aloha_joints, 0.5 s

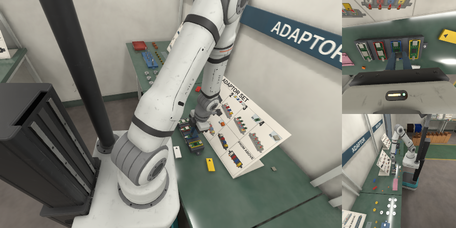R joints -44 32 135 21 15 10, 300 264 867, -8 4 -100, 24 -97 -6, 18. Torso joints 555. Base. Camera 91 -209 1480, 12 70 -70, 99 -10 7
[-0.776, 0.566, 2.362, 0.363, 0.259, 0.177, 0.16, 0.555, 0.000, 0.000, 0.000]

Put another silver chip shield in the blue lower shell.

[-0.793, 0.604, 2.352, 0.425, 0.227, 0.133, 0.00, 0.555, 0.000, 0.000, 0.000]
